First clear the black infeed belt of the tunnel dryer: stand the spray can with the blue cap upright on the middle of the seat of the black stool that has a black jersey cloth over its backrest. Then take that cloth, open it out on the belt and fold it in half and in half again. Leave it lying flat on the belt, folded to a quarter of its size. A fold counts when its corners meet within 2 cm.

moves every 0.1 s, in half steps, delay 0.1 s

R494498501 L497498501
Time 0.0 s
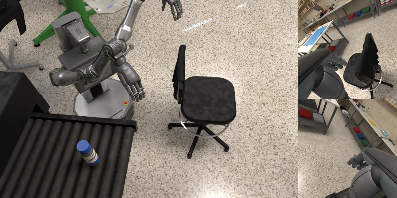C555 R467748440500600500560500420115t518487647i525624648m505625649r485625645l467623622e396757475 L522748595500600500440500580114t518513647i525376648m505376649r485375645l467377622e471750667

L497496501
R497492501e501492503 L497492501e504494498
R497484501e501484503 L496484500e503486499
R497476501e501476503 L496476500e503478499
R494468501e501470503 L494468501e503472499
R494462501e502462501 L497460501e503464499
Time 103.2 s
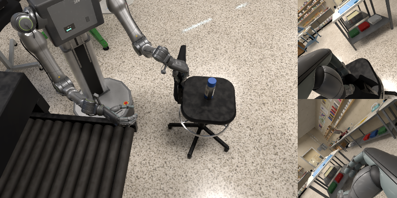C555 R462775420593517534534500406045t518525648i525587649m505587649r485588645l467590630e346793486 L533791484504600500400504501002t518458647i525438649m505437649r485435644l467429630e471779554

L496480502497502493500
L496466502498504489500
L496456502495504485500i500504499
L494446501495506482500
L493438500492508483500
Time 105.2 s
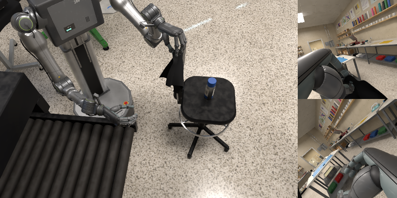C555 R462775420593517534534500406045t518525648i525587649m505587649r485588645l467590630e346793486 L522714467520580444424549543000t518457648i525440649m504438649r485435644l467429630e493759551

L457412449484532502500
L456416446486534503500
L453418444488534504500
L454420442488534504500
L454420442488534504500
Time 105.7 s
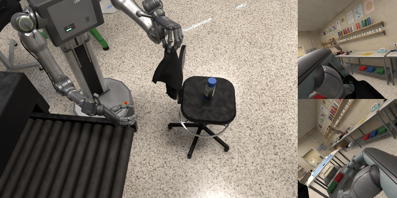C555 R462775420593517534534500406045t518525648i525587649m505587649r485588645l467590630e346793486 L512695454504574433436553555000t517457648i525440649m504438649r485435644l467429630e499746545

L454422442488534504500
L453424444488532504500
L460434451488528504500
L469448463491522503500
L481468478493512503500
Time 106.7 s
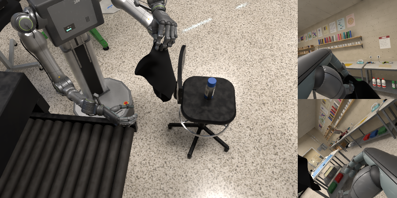C555 R462775420593517534534500406045t518525648i525587649m505587649r485588645l467590630e346793486 L500677440482567428451557566000t517457648i525440649m504438649r485435644l467429630e501731536

hold
hold
hold
hold
hold
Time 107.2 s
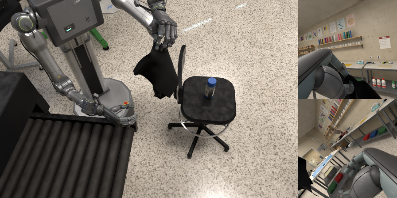C555 R462775420593517534534500406045t518525648i525587649m505587649r485588645l467590630e346793486 L500677440482567428451557565000t517457648i525440649m504438649r485435644l467429630e501731536

hold
hold
hold
hold
hold
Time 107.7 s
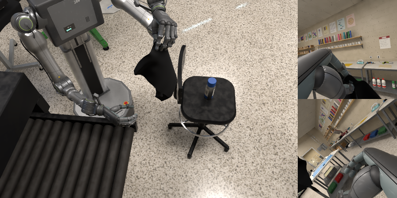C555 R462775420593517534534500406045t518525648i525587649m505587649r485588645l467590630e346793486 L500677440482567428451557565000t517457648i525440649m504438649r485435644l467429630e501731536

hold
hold
hold
hold
hold
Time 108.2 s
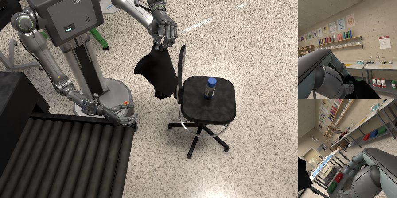C555 R462775420593517534534500406045t518525648i525587649m505587649r485588645l467590630e346793486 L500677440482567428451557565000t517457648i525440649m504438649r485435644l467429630e501731536

hold
hold
hold
hold
hold
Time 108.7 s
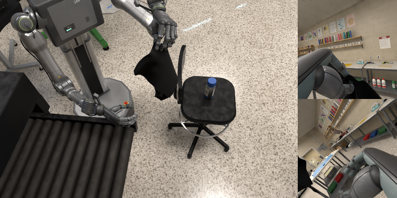C555 R462775420593517534534500406045t518525648i525587649m505587649r485588645l467590630e346793486 L500677440482567428451557565000t517457648i525440649m504438649r485435644l467429630e501731536

hold
hold
hold
hold
hold
hold
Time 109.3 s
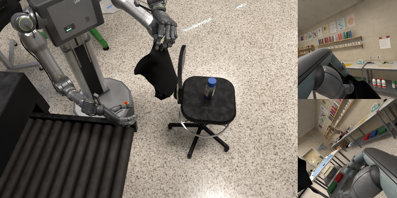C555 R462775420593517534534500406045t518525648i525587649m505587649r485588645l467590630e346793486 L500677440482567428451557565000t517457648i525440649m504438649r485435644l467429630e501731536

hold
hold
hold
hold
hold
R515500503501492498500
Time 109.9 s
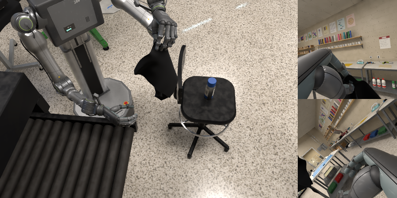C555 R462775420593517534534500406045t518525648i525587649m505587649r485588645l467590630e346793486 L500677440482567428451557565000t517457648i525440649m504438649r485435644l467429630e501731536

R537502502501484498500
R565508502502472497500
R582510503502466497500
R577510502502468497500
R561506501501474498500
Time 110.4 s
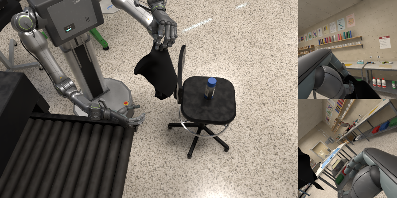C555 R473776421586515549550500413045t518525648i525587649m505587649r485588645l467590630e352787478 L500677440482567428451557565000t517457648i525440649m504438649r485435644l467429630e501731536

R534502503501484498500
hold
hold
hold
R499496502
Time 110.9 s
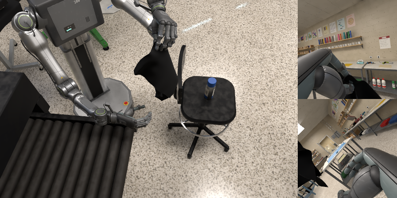C555 R479777422581514557558500418045t518525648i525587649m505587649r485588645l467590630e359780471 L500677440482567428451557565000t517457648i525440649m504438649r485435644l467429630e501731536

hold
hold
hold
hold
hold
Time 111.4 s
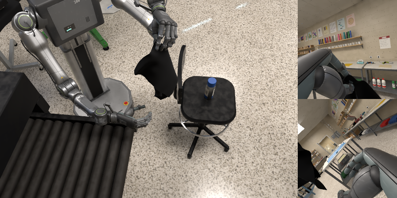C555 R480777422581514557558500418045t518525648i525587649m505587649r485588645l467590630e359780471 L500677440482567428451557565000t517457648i525440649m504438649r485435644l467429630e501731536

hold
hold
hold
hold
hold
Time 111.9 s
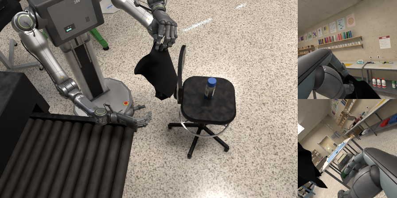C555 R480777422581514557558500418045t518525648i525587649m505587649r485588645l467590630e359780471 L500677440482567428451557565000t517457648i525440649m504438649r485435644l467429630e501731536

hold
hold
hold
hold
hold
hold
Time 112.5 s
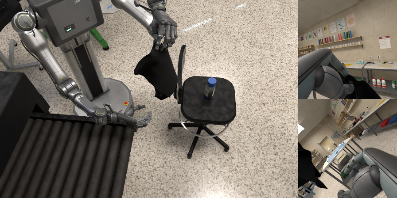C555 R480777422581514557558500418045t518525648i525587649m505587649r485588645l467590630e359780471 L500677440482567428451557565000t517457648i525440649m504438649r485435644l467429630e501731536

hold
hold
R508494510498502499500
R520488520t500501500m500499500r500499500l500499500
R537482535500504500500t500503500
R547478545500504500500t500507499i500498500m500498500r500498500l500498500
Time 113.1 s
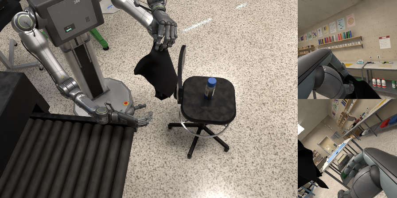C555 R482776423581514556557500418044t518525648i525587649m505586649r485587645l467589630e360780472 L500677440482567428451557565000t517457648i525440649m504438649r485435644l467429630e501731536

R554476549499506502500t500501500m500499500l500499500
R554478549t500502500i500499500m500499500r500497500l500497500
R552482545t500499500m500499500r500499500l500499500
R546488539500502500500t500501500i500497500m500497500r500497500l500497500
R535490530t500502500i500499500m500499500
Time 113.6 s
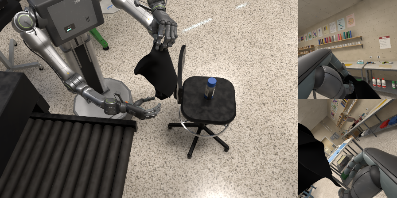C555 R493773432583515554555500416039t518529648i525585649m505584649r485584645l467587630e369780480 L500677440482567428451557565000t517457648i525440649m504438649r485435644l467429630e501731536

R525492523t500507499i500497500m500499500
R513494513t500500501i500499500m500499500
Rt500501500
Rt500497500i500499500
Rt500501500i500500501m500499500r500498500l500498500
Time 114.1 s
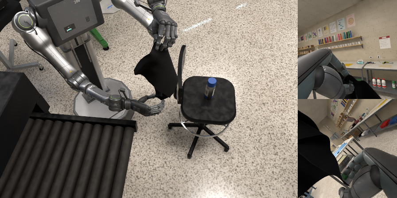C555 R499772437583515553554500416033t518532648i525582649m505582649r485582645l467585630e373778483 L501677440482567428451557565000t517457648i525440649m504438649r485435644l467429630e501731536

Rt500504500i500497500m500496500r500495500l500495500
Rt500504500i500495500m500496500r500495500l500495500
Rt500504500i500495500m500495500r500495500l500495500
Rt500503500i500496500m500495500r500495500l500495500
Rt500503500i500495500m500495500r500495500l500495500
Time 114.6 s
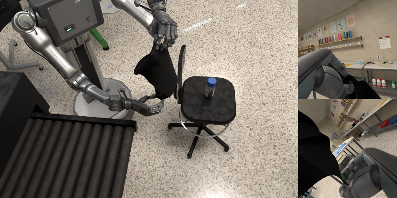C555 R499772437583515553554500416024t518536648i525577649m505577649r485576645l467578630e373778483 L501677440482567428451557565000t517457648i525440649m504438649r485435644l467429630e501731536

Rt500503500i500495500m500495500r500495500l500495500
Rt500504500i500495500m500495500r500495500l500494500
Rt500504500i500495500m500495500r500495500l500494500
Rt499504500i500495500m500495500r500495500l500494500
Rt499504500i500495500m500495500r500495500l501494500
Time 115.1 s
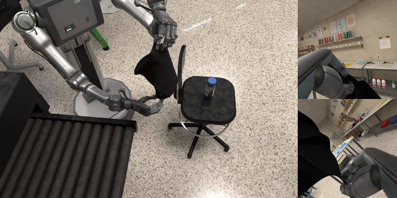C555 R499772437583515553554500416010t518541648i525569649m505568649r485568645l467569630e373778483 L501677440482567428451557565000t517457648i525440649m504438649r485435644l467429630e501731536

Rt500504500i500494500m500495500r500495500l501494500
Rt500504500i500494500m500495500r500494500l500494500
Rt500504500i500494500m500495500r500494500l500495500
Rt500505500i500493499m500495500
Rt500507500i500495499m500495500
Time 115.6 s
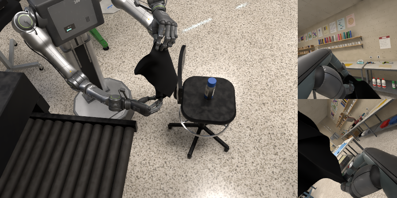C555 R499772437583515553554500416000t518544648i525563650m505562650r485560645l467561630e373778483 L501677440482567428451557565000t517457648i525440649m504438649r485435644l467429630e501731536

Rt500506498i500495498m500497498
Rt501514496i500492497m500494497
Rt501520494i499488496m500493497
Rt501521493i499488496m501493497
hold
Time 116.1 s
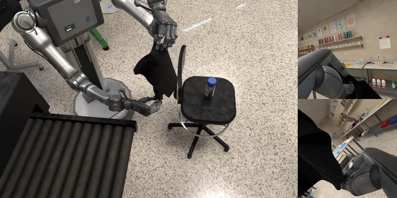C555 R499772437583515553554500416000t518547649i526561650m505557649r485558645l467559630e373778483 L501677440482567428451557565000t517457648i525440649m504438649r485435644l467429630e501731536

hold
hold
hold
hold
hold
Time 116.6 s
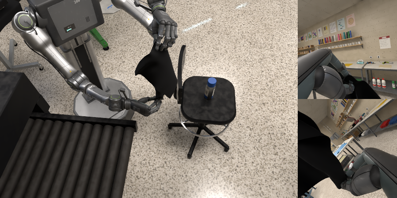C555 R499772437583515553554500416000t517547649i527561650m505555648r485558645l467559630e373778483 L500677440482567428451557565000t517457648i525440649m504438649r485435644l467429630e501731536

R494496501
hold
hold
hold
hold
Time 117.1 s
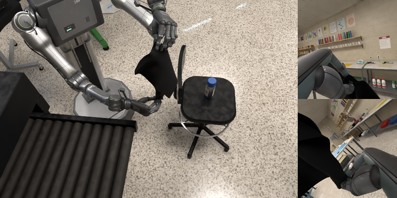C555 R499772437583515553554500416000t517547649i527561650m505555648r485558645l467559630e373778483 L500677440482567428451557565000t517457648i525440649m504438649r485435644l467429630e501731536

hold
hold
hold
hold
hold
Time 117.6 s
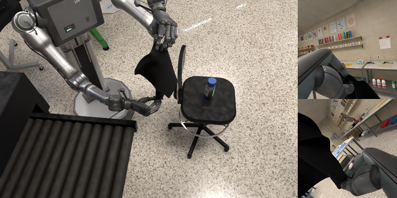C555 R499772437583515553554500416000t517547649i527561650m505555648r485558645l467559630e373778483 L500677440482567428451557565000t517457648i525440649m504438649r485435644l467429630e501731536

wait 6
R487482494493500500500 L512502510501500503500
R475464487483498501500 L533508523500498507500
R460438477469496504500 L558516542500496514500
R451420473461494506500 L579522555500496519500
R446406470455494507500 L590526563500494522500
R446400470453494506500 L594526565499494523500
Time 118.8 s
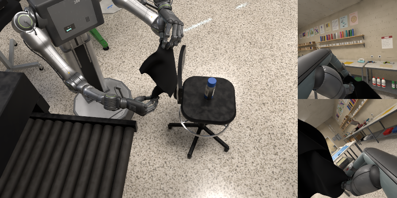C555 R493764433582524552555488418000t517548649i527561650m505555648r485558645l467559630e371778479 L509680445479566428446553565000t517457648i525440649m504438649r485435644l467429630e508732546

R451392473453494506500 L589530562499494523500
R455384478455492507500 L585534557501494524500
R462374485455492507500 L577540550501494524500
R468368491455494507500 L569546544502492527500
R472362496456494505500 L557556534500492529500
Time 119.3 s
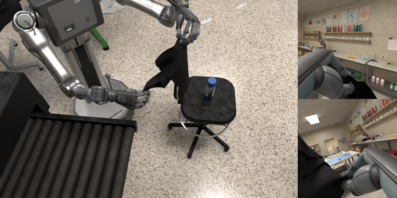C555 R484744427578544544560466427000t516548648i527561650m505556648r485558645l467559630e368772466 L527686457471562427435543563000t517457648i525440649m504438649r485435644l467429630e518732567

R477358499456494505500 L543566525500492529500
R478358500456492505500 L527576510501490532500
R480358501456492505500 L509584497503490533500
R482362505458494506500 L493582486501492532500
R486364507458494506500 L482576479502492527500
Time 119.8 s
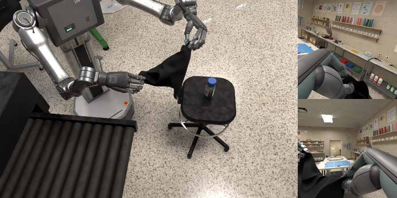C555 R479715426574560530565447445000t516548648i527561650m505556648r485558645l467559630e372756452 L538700463462555425423527558000t517457648i525440649m504438649r485435644l467429630e518739577

R492368512461494506500 L473566475501494524500
R497370515462494504500 L468558472501494520500
R503376518465496503500 L458550469501496517500
R504380519466496504500 L456546465500496514500
R506384523467496503500 L453542462501496513500
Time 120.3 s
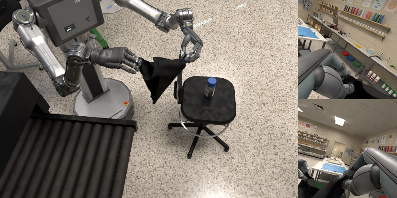C555 R478684427570571511570436468000t516548648i527561650m505556648r485558645l467559630e379734443 L533717457455547424416509554000t517457648i525440649m504438649r485435644l467429630e511751574

R508388524469496504500 L453538465501496513500
R508404522475498503500 L459530471501498510500
R505424518480498501500 L469522478500498507500
R502456511487500501500 L480512487
L490506494501500503500
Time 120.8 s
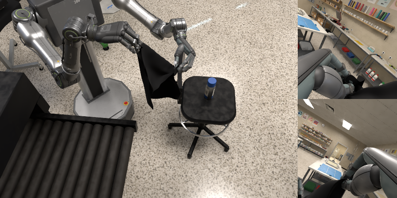C555 R480662431568574497572433484000t516549648i527561650m505556648r485558645l467559630e386714441 L524725450453543423415501552000t518457648i525440649m504439649r485435644l467429630e503758567

L494500498
R494496501
R494496501
hold
hold
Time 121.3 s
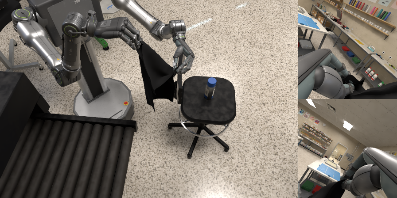C555 R480659431567574495573433486000t516549648i527561650m505557648r485558645l467559630e387712441 L524726449453542423415500552000t518457648i525440649m504439649r485435644l467429630e502759566

hold
L494498501
hold
hold
hold
